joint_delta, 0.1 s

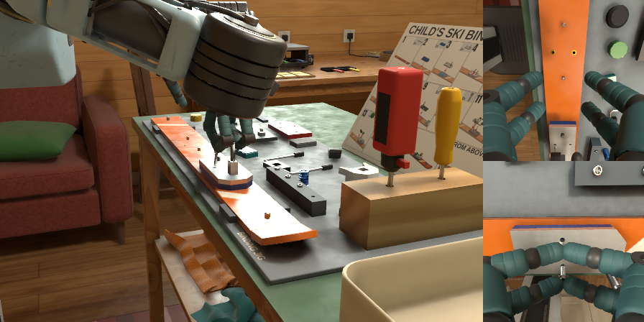R joints 63 43 -77 124 -110 97 -12, 361 -134 878, 0 0 -100, 0 -100 0, 0, tips 19 -6 108, 19 6 108, -19 7 109, -19 -8 109. L joints 86 39 -88 125 -93 90 86, 354 59 944, 0 0 -100, 100 0 0, 40, tips 19 28 131, 19 -28 131, -19 -28 131, -19 28 131. Torso joints 681. Base. Camera 89 -955 1140, 32 90 -30, 94 -34 0

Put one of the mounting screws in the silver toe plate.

R493501494499489493499501t500502499i500498499m500496497r500504497 Lt500499500i500500500m500500500r500500500 B500500500
